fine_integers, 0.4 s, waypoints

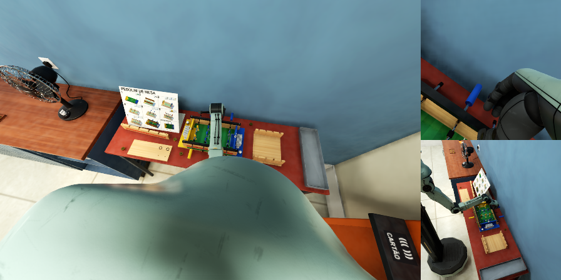R 691 202 122, 0 0 -100, 99 16 0, 32, tips 19 31 149, 31 82 150, 8 82 150, -13 48 80. Base. Head 20 62. Camera 90 22 945, 44 16 -88, 34 -94 0
69060,20170,12172,20323,23944,36,3220,1949,3057,14893,3070,8195,14989,814,8178,14997,-1331,4805,8008,0,0,0,3497,10834

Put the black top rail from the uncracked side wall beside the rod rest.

68900,20214,9160,20331,23950,25,3180,1935,3064,14891,3069,8213,15041,817,8215,14951,-1328,4806,7946,2,0,-2,3495,10833
